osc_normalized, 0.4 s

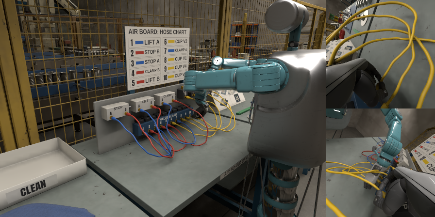R 540 -140 178, 3 0 -100, 0 100 0, 0, tips 18 37 106, 19 52 108, 7 44 71. L 541 -40 49, 41 27 -87, 1 95 30, 0, tips 18 -37 106, 19 -53 108, 7 -43 71. Base. Camera -267 1034 541, 68 -67 -30, -70 -71 0

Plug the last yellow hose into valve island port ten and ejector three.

[0.086, 0.002, 0.000, 0.000, 0.004, 0.004, 1.00, 0.000, 0.000, 0.000, 0.000, 0.000, 0.000, 0.001, 0.001, -0.024, 0.102, 0.001, -0.003, 0.000, 0.000, 0.000, 1.00, 0.000, 0.000, 0.000, 0.000, 0.000, 0.000, 0.000, -0.001, -0.024, -0.002, 0.000, 0.000]
